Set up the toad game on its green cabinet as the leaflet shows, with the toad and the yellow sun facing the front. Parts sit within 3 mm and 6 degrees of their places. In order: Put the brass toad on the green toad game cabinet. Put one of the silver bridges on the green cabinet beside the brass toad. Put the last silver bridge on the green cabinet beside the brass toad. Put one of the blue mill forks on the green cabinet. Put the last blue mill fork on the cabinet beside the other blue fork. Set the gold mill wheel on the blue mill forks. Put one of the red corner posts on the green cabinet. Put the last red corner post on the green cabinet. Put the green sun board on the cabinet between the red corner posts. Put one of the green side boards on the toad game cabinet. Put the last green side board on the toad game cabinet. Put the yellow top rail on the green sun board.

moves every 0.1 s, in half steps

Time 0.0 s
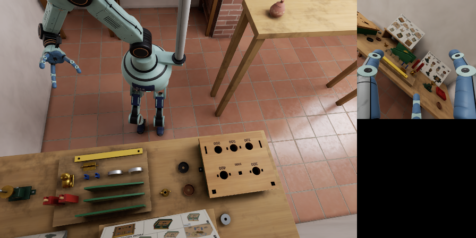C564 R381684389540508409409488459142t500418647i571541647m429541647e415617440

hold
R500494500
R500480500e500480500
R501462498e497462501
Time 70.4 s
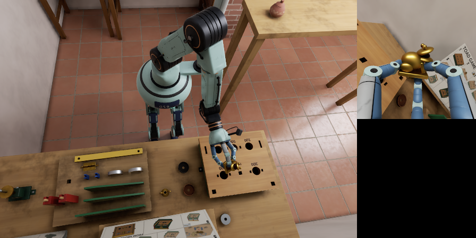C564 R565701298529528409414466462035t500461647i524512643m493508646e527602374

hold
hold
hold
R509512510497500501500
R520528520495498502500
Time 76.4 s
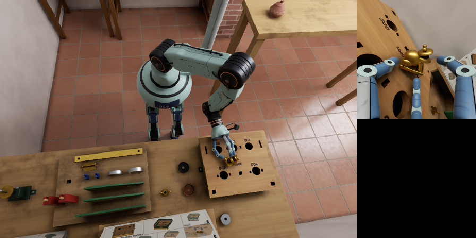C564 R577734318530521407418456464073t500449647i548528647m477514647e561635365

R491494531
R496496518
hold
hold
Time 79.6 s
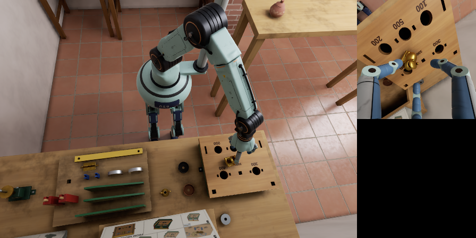C564 R585712314520596482554474420067t500458647i536521647m464521647e527600377

R508494490512476526500
R510494491513476524500
R509498493511476523500
R507506494511476523500
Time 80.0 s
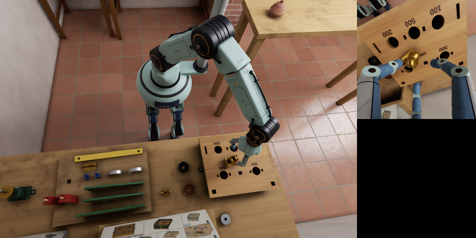C564 R587711312502600493573494432067t500458647i536521647m464521647e533606372

R503528492508482518500
R500548494506488513500
R499550497
R498540499
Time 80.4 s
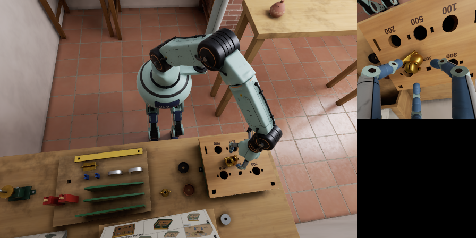C564 R587720311494600497578503438067t500458647i536521647m464521647e539613366

R498522499
hold
hold
hold
R499512502t500505500i496497500m504497500
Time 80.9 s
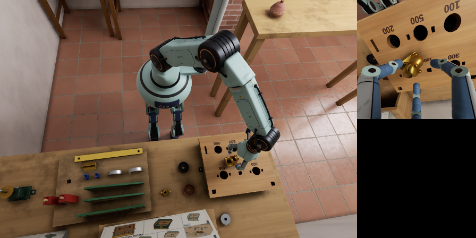C564 R587722311494600497578502438067t500458647i536521647m464521647e539614366

R497526503
R497534501t500505500i496497500m504497500
R498536499t500503499i496498499m504498499
R498532499t500508498i490494497m510494497
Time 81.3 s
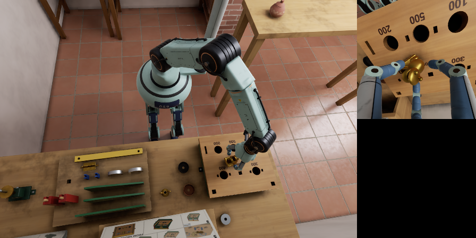C564 R586729311494600497578503438057t500464647i532518647m468518647e541616364

R498526499t500501500i499500500m501500500
R498518499t500499501
R498514499t500496501
hold
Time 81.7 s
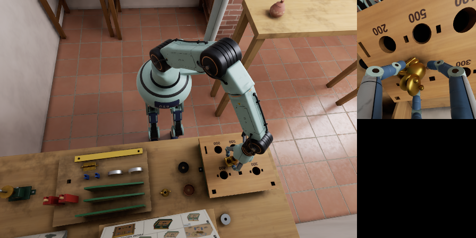C564 R586733311494600497578503438054t500465647i530517646m470518646e542618362

R500502500
hold
hold
Rt500505500i496497500m504498500
hold
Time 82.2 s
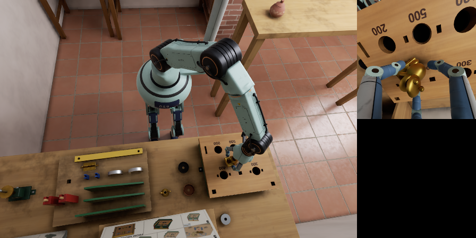C564 R586733311494600497578502438052t500466647i529517647m470517646e542619362

Rt500505500i496497500m504498500
Rt500505500i496498500m504497500
Rt500505500i496498500m504497500
Rt500505500i496498500m501499500
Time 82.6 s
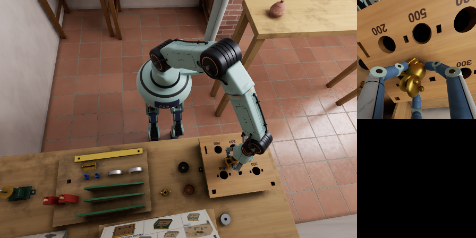C564 R586733311494600497578502438042t500471647i524514647m474516647e542619362

Rt500501500i496498500m499500500
Rt500503499i497498499m504498499
Rt500508497i491495496m510494496
Rt500511496i487493494m515491494
hold
Rt500513495i487492494m515490493
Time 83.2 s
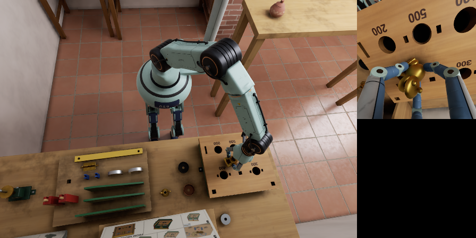C564 R586733311494600497578502438037t500472647i521512645m476516646e542619362

Rt500514495i487492494m515489493
Rt500508497i492495497m510493496
hold
hold
Rt500509497i490495496m511492496
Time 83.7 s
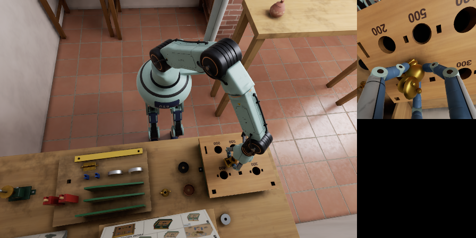C564 R586733311494600497578502438034t500474646i520512645m478515646e542619362

hold
hold
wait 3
R500490500
R500478500
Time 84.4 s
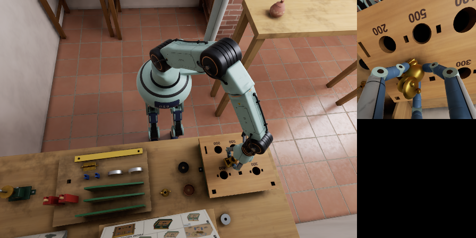C564 R586732311494600497578502438034t500474646i519511645m477515646e542618363

R500472500500502500500t500510496i489494495m513492494
R500470500500506500500t500512495i488493494m515491493
R501470498496512499500t500513495i486492493m517490492
R503474497493518495500t500514494i485492492
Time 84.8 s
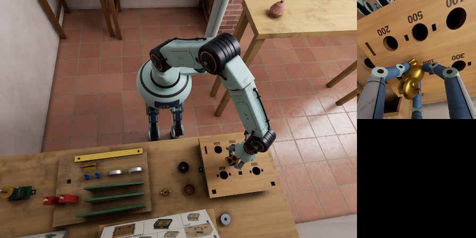C564 R586726311495600495574500433034t500474646i519511645m478515646e540615365

R504482495492526493500m517489492
R505486493491530490500
R505490493491532490500
R505492491491532488500
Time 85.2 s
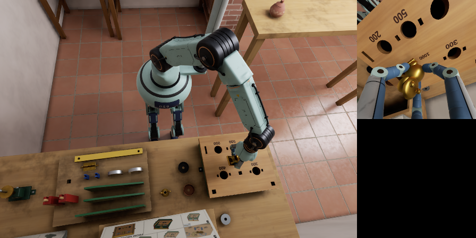C564 R587724309501599489556491418033t500474646i519511645m478515646e538612366

R505492491491534488500
R505492491491534490500
R506494489491532490500
R508496490491532488500
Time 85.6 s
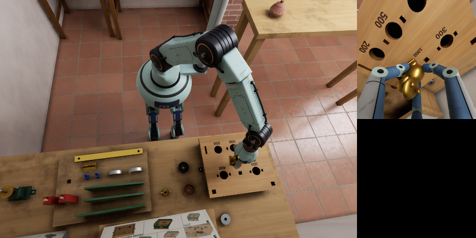C564 R589723307506598482533482408033t500474646i519511645m478515646e537611368

R506494489491534488500
R506494489493534489500
R506494489493532489500
R508496490491532488500
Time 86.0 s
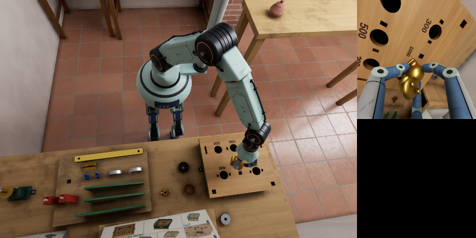C564 R590722304509597476507475403033t500474646i519511644m478515646e536610369

R508496490491532488500
R505496491493534489500
R505496491493534489500
R508496490492532486500
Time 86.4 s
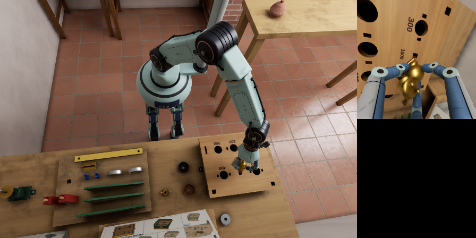C564 R592722302511594468480471406033t500474646i519511644m478515646e537610369

R506496489492532486500
R506496489494532487500
R507498488494534487500
R507498488494534487500
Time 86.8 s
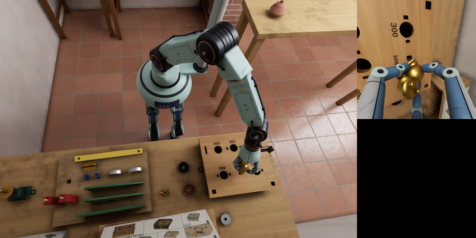C564 R594721299511591461455470416033t500474646i519511644m478514646e538610370

R506498489495532485500
R506498489495532485500
R505500491496534488500t500513495i486492493m518490491
R505502491496534488500
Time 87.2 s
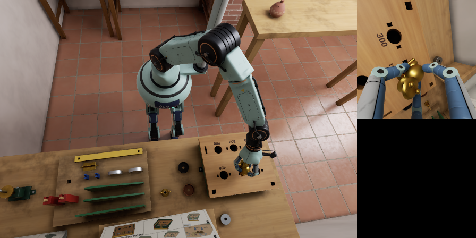C564 R595721296510589456433474431033t500474646i519511644m478515646e539611369

R505506491496532488500
R505510493498528489500
R502516494498520493500
R501522498498512495500
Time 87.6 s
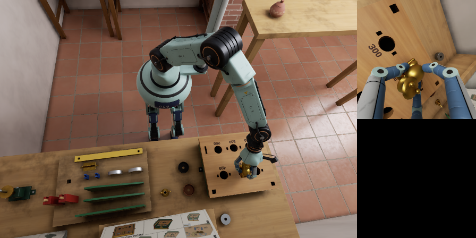C564 R596725295508588453420478445033t500474646i519511644m478515646e541613368

R500524500499506497500
R500522500
R500512500
hold
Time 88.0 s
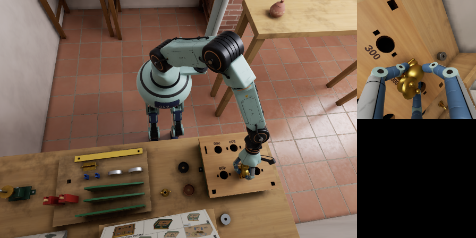C564 R596729295508588452419478446033t500474646i519511644m478515646e543616367

hold
R499500502
R500502500502500501500
R500506500504500500500
R498506499507500498500
